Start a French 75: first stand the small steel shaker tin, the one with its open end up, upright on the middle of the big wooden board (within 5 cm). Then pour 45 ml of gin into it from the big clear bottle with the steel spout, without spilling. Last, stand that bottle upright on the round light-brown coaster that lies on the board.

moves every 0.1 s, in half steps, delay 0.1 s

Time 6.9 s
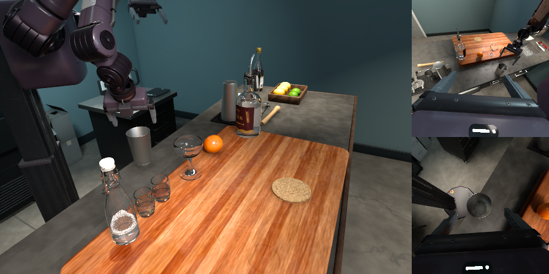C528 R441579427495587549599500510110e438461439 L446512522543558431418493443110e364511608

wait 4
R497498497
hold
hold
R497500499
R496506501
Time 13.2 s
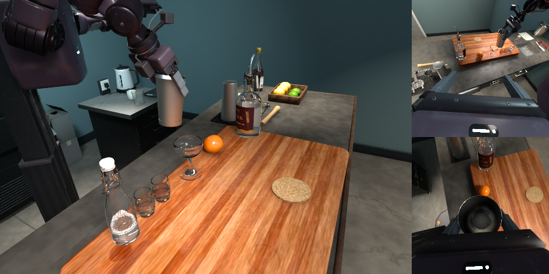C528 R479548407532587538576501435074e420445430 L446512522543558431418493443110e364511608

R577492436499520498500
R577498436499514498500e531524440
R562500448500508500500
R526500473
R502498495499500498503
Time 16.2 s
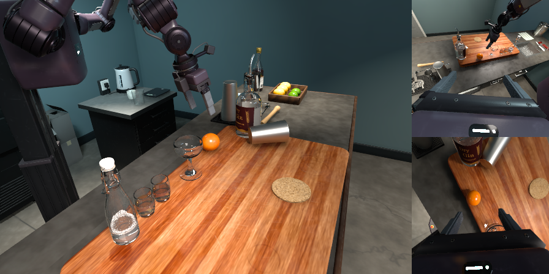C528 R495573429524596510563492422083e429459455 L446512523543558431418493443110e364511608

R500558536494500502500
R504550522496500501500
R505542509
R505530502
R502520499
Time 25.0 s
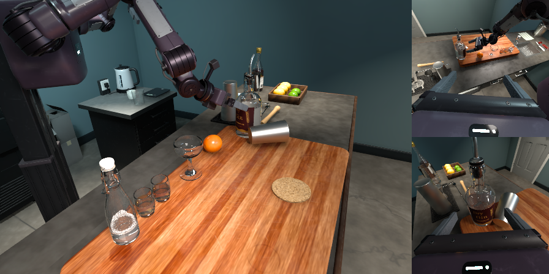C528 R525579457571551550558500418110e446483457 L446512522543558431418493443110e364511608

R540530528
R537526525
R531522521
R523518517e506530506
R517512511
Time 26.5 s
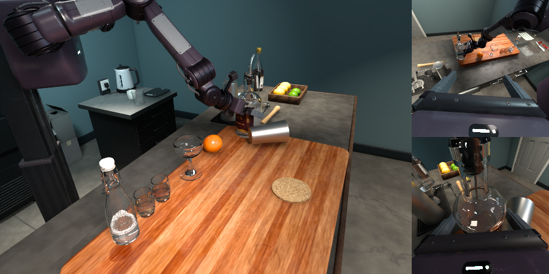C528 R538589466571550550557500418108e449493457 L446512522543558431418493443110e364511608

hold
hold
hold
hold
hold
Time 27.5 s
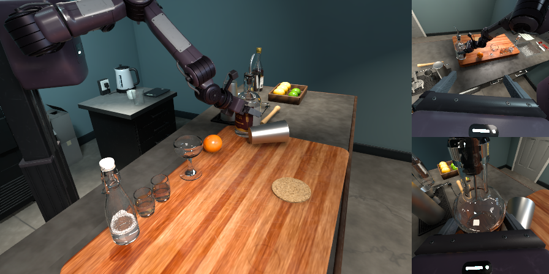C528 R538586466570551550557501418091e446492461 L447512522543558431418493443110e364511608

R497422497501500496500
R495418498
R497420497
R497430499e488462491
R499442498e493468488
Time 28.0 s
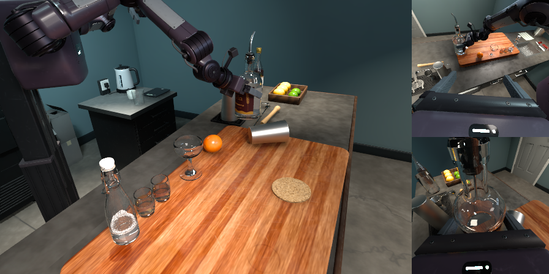C528 R538569466570551549557500418091e441483464 L446512522543558431418493443110e364511608

R499456496e495482493
R497470499e497492499
R496482499e501498497
hold
hold
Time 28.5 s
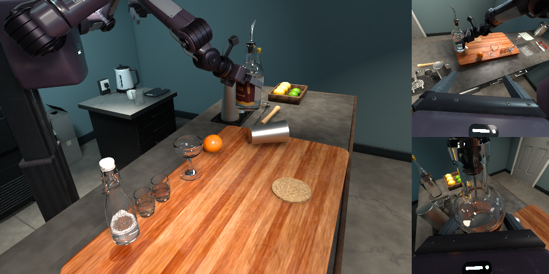C528 R538562467571551550557500418091e439477463 L447512522543558431418493443110e364511608

hold
hold
hold
hold
R493490498
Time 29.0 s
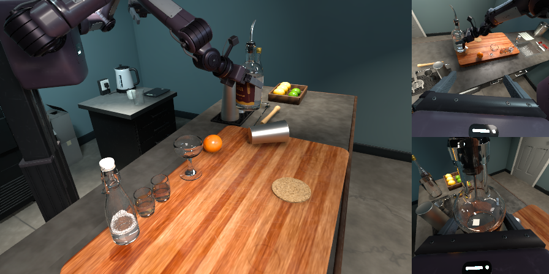C528 R538562466571551550557500418091e439477463 L447512522543558431418493443110e364511608

hold
hold
hold
hold
R495492487
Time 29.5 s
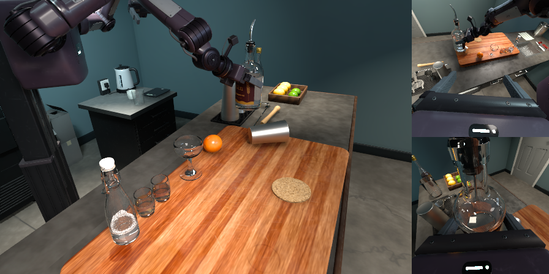C528 R538562467571551549557500418091e439477463 L446512522543558431418493443110e364511608

R493492475501502497500
R491492458
R489492447501502497500
R487492430502504499500
R486492416500506500500
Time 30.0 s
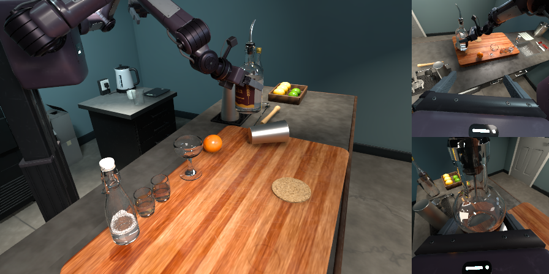C528 R536562455572550548556500417091e442477459 L446512522543558431418493443110e364511608

R485492401499506498500e528504449
R485492393501504497500e533506437
R484494391502506499500e532510435
R484494391502506499500e528512437
R480496392499506498500e527516433
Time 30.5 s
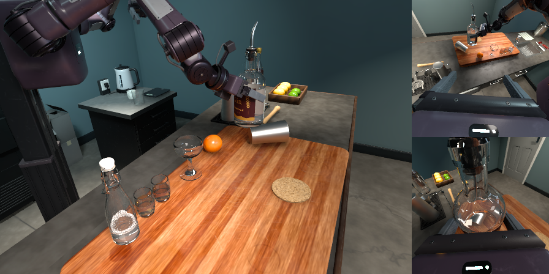C528 R533562429574550545551500414091e447478447 L447512522543558431418493443110e364511608

R480498392499506498500e523516430
R479500395501506497500e520518425
R479500395501506497500e512512415
R479502395500506500500e504508411
R480502397499506498500e504520422
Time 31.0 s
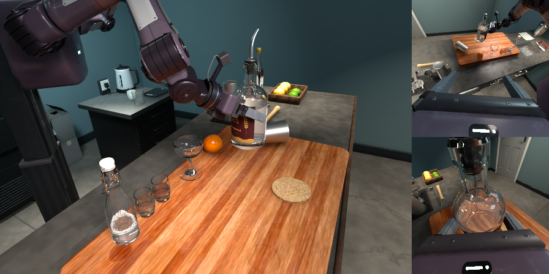C528 R528564396577550540546500411091e452482421 L447512522543558431418493443110e364511608

R480504397501506497500e503530427
R480504397501506497500e498532424
R478502397499508498500e492528424
R477504396499508498500e485530424
R478502397499506498500e480534420
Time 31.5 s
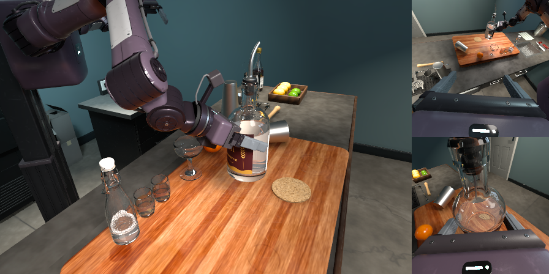C528 R523567369579550536541500409091e452488403 L447512522543558431418493443110e364511608

R476504398499506498500e474538418
R476506400499506498500e469542420
R475510403499506498500e462548418
R477518413
R477526425501504497500
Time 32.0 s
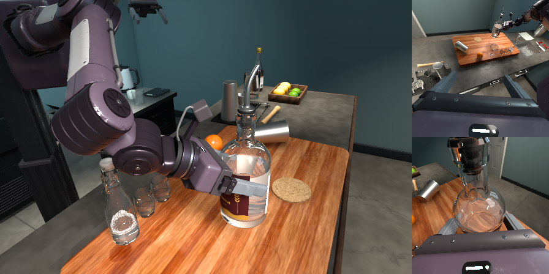C528 R518572340580550532537500407091e443499381 L447512522543558431418493443110e363511608

R481528441
R482528456499502498500
R485522471
R488518485e473556484
R492512496
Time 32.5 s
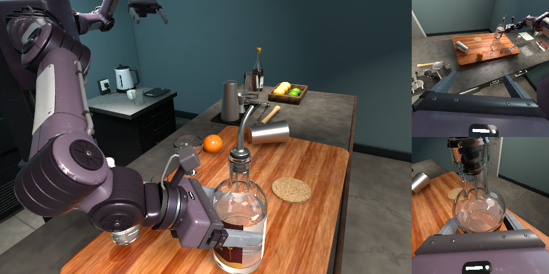C528 R514582325581550531535500407091e429519366 L446512521543558431418493443110e363511608

R494508506
hold
hold
hold
hold
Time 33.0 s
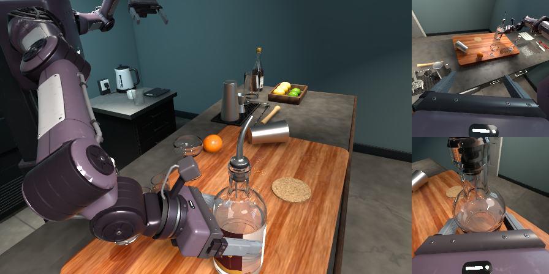C528 R514585326581550531536500407091e428521366 L447512522543558431418493443110e363511608

R493492505
R493496505
R494498506
R494500506
R493500505e497514503
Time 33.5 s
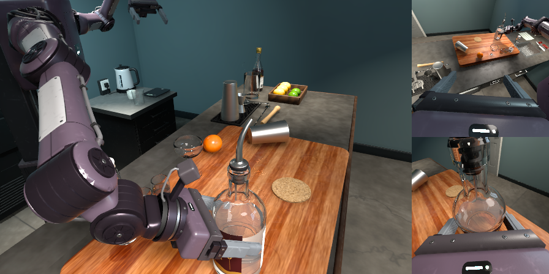C528 R514586326581550531536500407091e428522366 L447512522543558431418493443110e363511608

R493500505e498514505
R493502505e499512503
R493500505e496510501
R493498505e499508503
R492498503e499508504
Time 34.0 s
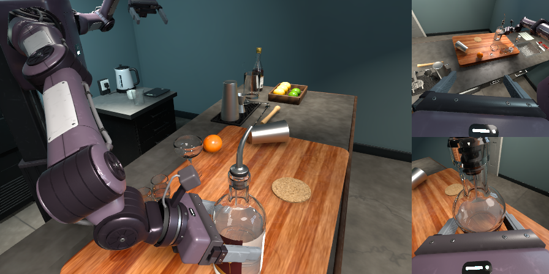C528 R514589326581550531536500407091e428525367 L447512522543558431418493443110e363511608

R493490505e496502501
Re497498499
hold
hold
hold
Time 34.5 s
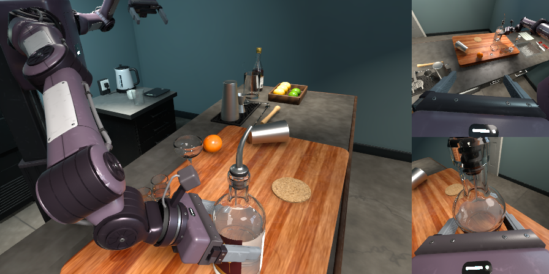C528 R514589326581550531536500407091e428525367 L447512521543558431418493443110e364511608

hold
R495496504500500500519
hold
hold
hold
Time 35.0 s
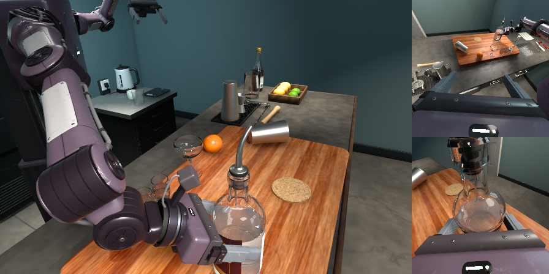C528 R514589326581550531536500407091e427525366 L446512522543558431418493443110e363511608

R497496503498500501500
R496498501
hold
R492496501
R487490498
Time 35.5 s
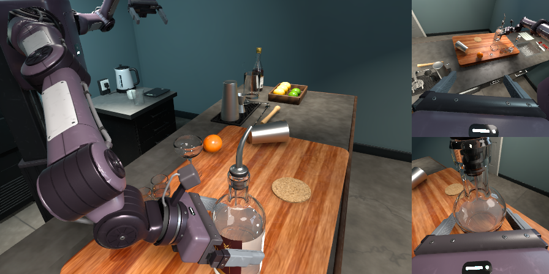C528 R514588326581550531536500407110e427525366 L446512522543558431418493443110e364511608

R477482496e511488507
R468474493e508482504
R466472493
R467472491
R471470489499502503500e488466485
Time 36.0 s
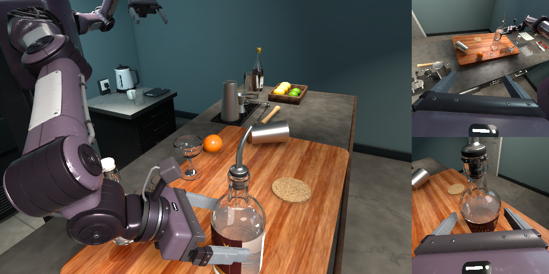C528 R507583324581550531536500407110e429521367 L446512522543558431418493443110e364511608

R470472494e479444478 Le504500501
R469470507499498504500e490438489 Le504500501
R464462511498496507500e499434504
R464456513496498508500e504426511
R466452525496500512500e517416528
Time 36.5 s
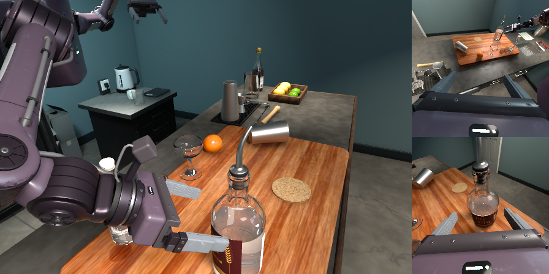C528 R498575323579554530536500407110e427506364 L446512522543558431418493443110e364511608

R470446541495502515500e531408550
R478444557493504515500e533398569
R488448572493504517500e522394579
R500456587493504517500e510398586
R507464595493506517500e499404590
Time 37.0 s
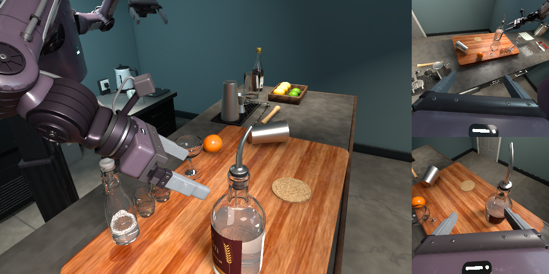C528 R493562338571567524533500405110e433479379 L446512522543558431418493443110e364511608

R513470600495506515500e503424595
R517478598497506514500e513448602
R524488596497506514500e516468603
R530496595498506511500
R538506593498506507500
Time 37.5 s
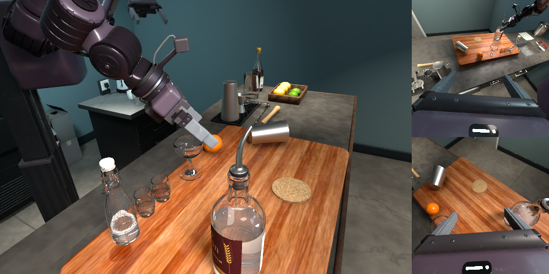C528 R500556367562577516526500403110e436459411 L446512522543558431418493443110e364511608

R544514591498506507500e521508588
R545522588498506507500
R549526589499506504500
R548526587499506504500
R550524586498508505500
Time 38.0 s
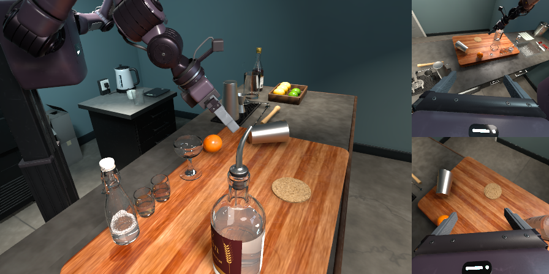C528 R513562389558580513521500402110e440461429 L446512522543558431418493443110e364511608

R550524586498508505500e514544586
R548524587499506504500e516558590
R550526590499506504500
R549526589499508504500
R548526585499508504500
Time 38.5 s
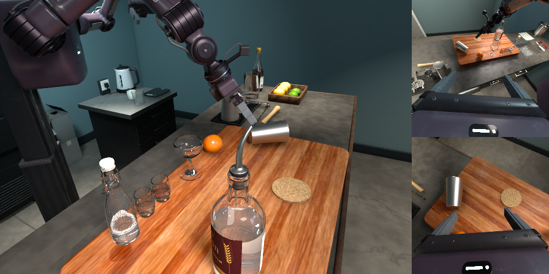C528 R528570414554584507514500401110e442471450 L446512522543558431418493443110e364511608

R549524582499506504500
R550528580499506504500
R551532575499506504500
R547536566499504503500
R543538555499502503500e522558503
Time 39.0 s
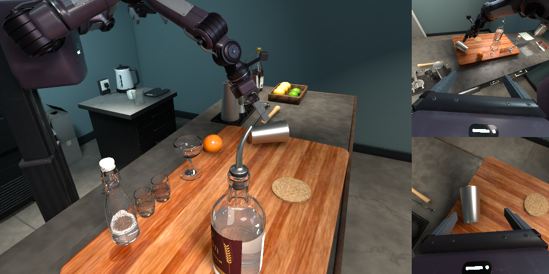C528 R543578437551586504508500400110e445481457 L446512522544558431418493443110e364511608

R534536541500502500500e520560503
R525530527e517554500
R516522515500500500500e514546497
R511516507e511536494
R504508501e508522493
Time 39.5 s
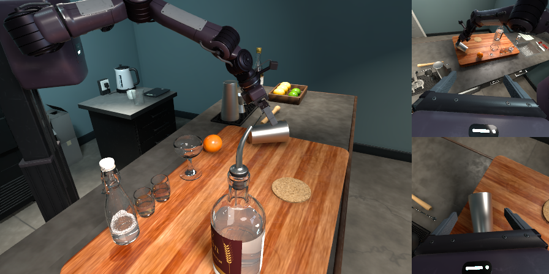C528 R552587446549587502506499400110e449494458 L446512522543558431418493443110e363511608

R499502498
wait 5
R497500499
hold
hold
hold
R503504497501500502500
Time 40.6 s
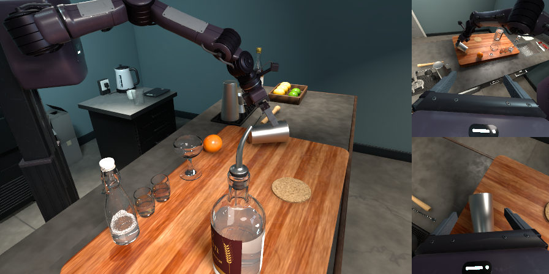C528 R553588446550587502506499400110e449496458 L446512522543558431418493443110e364511608

R509514495
R517528494499500504500e519548472
R522538496499498504500e524566461
R524544496e522574454
R525546497e523578445
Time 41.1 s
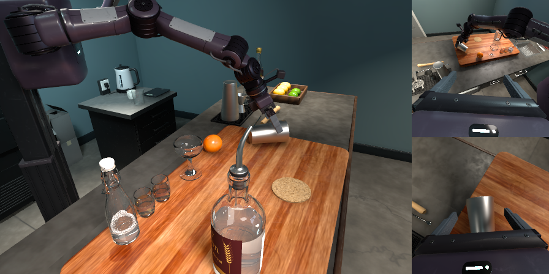C528 R557595446547588503507499400110e453505452 L446512522543558431418493443110e364511608

R517540500e517570441
R510526498e512556445
R504516499e509540454
R497508499e505530466
Re503518478
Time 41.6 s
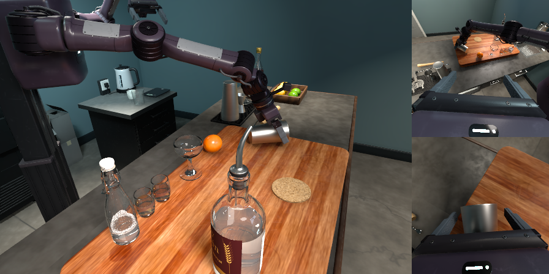C528 R563604445547588503507499400110e456520440 L446512522543558431418493443110e363511608

Re502510487
R493496498e503508490
Re502508493
Re502506493
Re502504493
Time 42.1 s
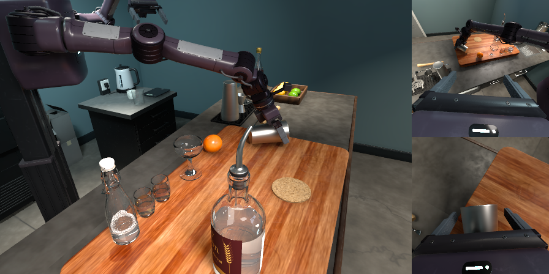C528 R563604446547588503507499400110e456521439 L446512522543558431418493443110e363511608

hold
R491498499500500500497
R493498498500500500496
hold
hold
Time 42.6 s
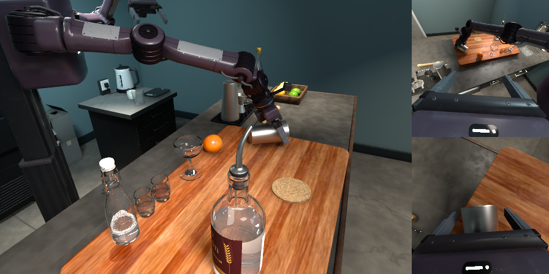C528 R563604446547588503507499400110e456522438 L446512522543558431418493443110e363511608

R489496500500500500497
R489496500
R491496499500500500497
hold
R492498496500500500497
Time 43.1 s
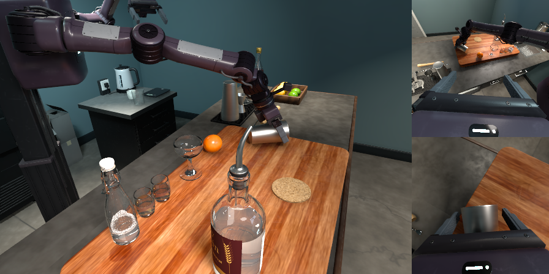C528 R563604446547588502507499400100e456521438 L446512522543558431418493443110e363511608

hold
R491498499502500499497
hold
R491496499500500500497
hold
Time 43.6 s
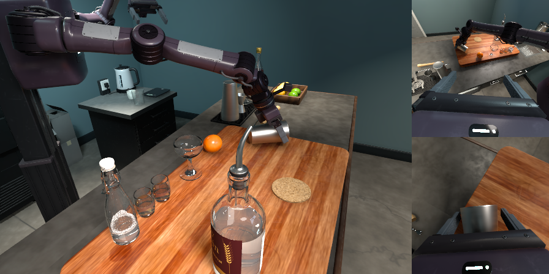C528 R563604446547588503507500400091e456522437 L446512522543558431418493443110e363511608

R490498497500500500497
hold
R491496499500500500497
R491496499
R490498497500500500497
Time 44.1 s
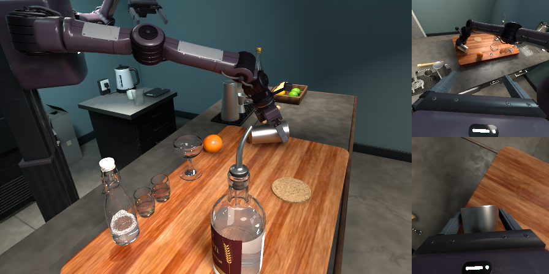C528 R563604446546589503507499400085e456522437 L446512522543558431418493443110e363511608

hold
R491498499500500500497
Re499498503
R490496497499500498497
hold
